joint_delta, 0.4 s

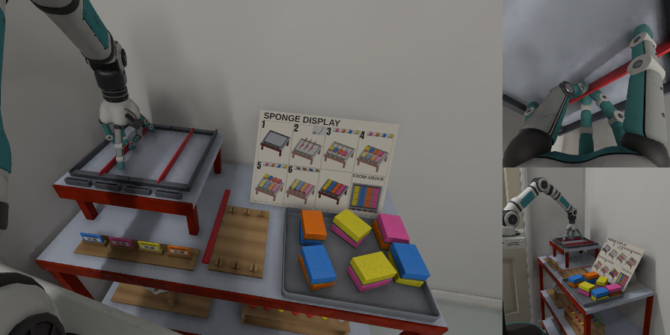R joints -33 45 82 4 50 -70, 587 357 177, 1 7 -100, -17 98 7, 4, tips 0 -8 147, 96 -31 142, 7 9 148, -6 8 149, -96 -31 142. Torso joints 759. Base. Camera 99 -156 596, 76 20 -62, 29 -96 5

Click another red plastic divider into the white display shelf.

R500500500500501500509t500494499i506498496m503504499r497505499l494498496 B500500500
